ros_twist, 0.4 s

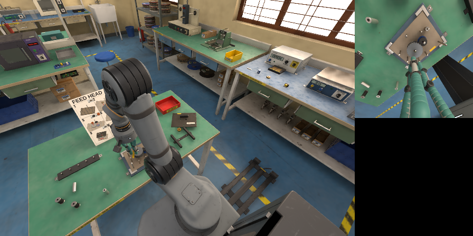R 454 78 105, 0 1 -100, -2 -100 -1, 14. Base. Camera 5 123 762, 56 -40 -72, -58 -81 0

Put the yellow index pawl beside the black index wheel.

twist: {linear: {x: 0.052, y: -0.144, z: -0.011}, angular: {x: -0.01, y: 0.00, z: -1.50}}
gripper: {position: 0.007}
cmd_vel: {linear: {x: 0.000, y: 0.000}, angular: {z: 0.000}}
